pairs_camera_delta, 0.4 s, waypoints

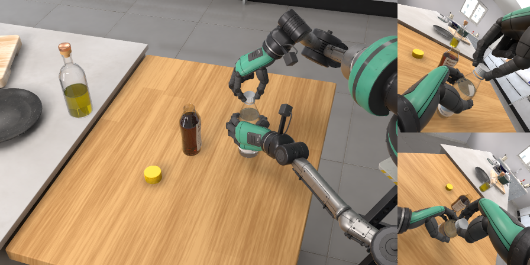R 133 -97 1333, 5 74 67, -100 3 4, 22, tips 14 26 124, 23 61 125, 5 66 125, -10 43 56, -22 42 51. L 140 -39 1396, 11 -37 92, 99 3 -11, 51, tips 16 -15 124, 21 -80 125, 4 -82 125, -12 -82 122, -28 -77 109. Camera 1028, -5 -75 -66

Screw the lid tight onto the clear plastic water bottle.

R: position x=+0 y=+0 z=+1 rotation rx=+0.3 ry=+0.3 rz=+0.0 grip=+6 thumb thumb_x=+0 thumb_y=-3 thumb_z=+0 index index_x=-1 index_y=+4 index_z=+0 middle middle_x=+0 middle_y=+2 middle_z=+0 ring ring_x=+0 ring_y=+0 ring_z=+0 little little_x=+0 little_y=+0 little_z=+0 | L: position x=+0 y=+0 z=-1 rotation rx=+0.1 ry=+0.0 rz=-0.1 grip=-15 thumb thumb_x=+1 thumb_y=-41 thumb_z=-13 index index_x=-1 index_y=+23 index_z=-5 middle middle_x=+0 middle_y=+14 middle_z=-3 ring ring_x=+1 ring_y=+7 ring_z=-1 little little_x=+0 little_y=+1 little_z=+0
